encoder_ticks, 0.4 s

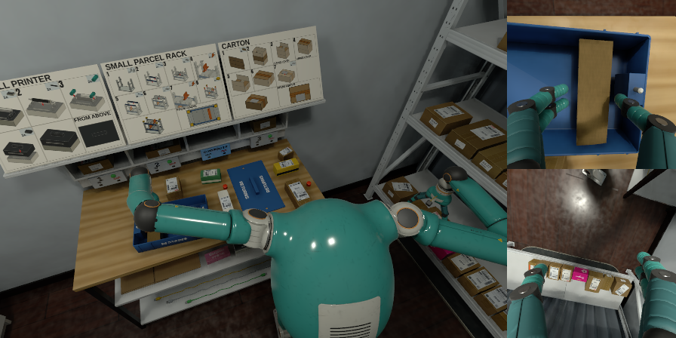R joints -42 64 66 130 -91 93 158, 199 -520 71, 0 0 -100, 87 50 0, 126, tips 0 -75 146, 12 74 147, -12 74 147. L joints 87 116 -88 83 -72 83 82, 307 661 75, -27 3 -96, -12 99 6, 67, tips 0 43 145, 12 -42 147, -12 -42 147. Torso joints 388. Base. Camera -365 265 1084, 67 -5 -74, -11 -99 -3
1570,2775,2796,3526,1013,3104,3843,126,0,-75,146,12,74,147,-12,74,147,3038,3366,1043,2987,1231,2994,2978,67,0,43,145,12,-42,147,-12,-42,147,388,0,0,2048

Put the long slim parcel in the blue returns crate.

1569,2775,2796,3526,1012,3104,3843,126,0,-75,146,12,74,147,-12,74,147,3034,3361,1033,2953,1277,2992,2932,68,0,43,145,12,-42,147,-12,-43,147,388,0,0,2048
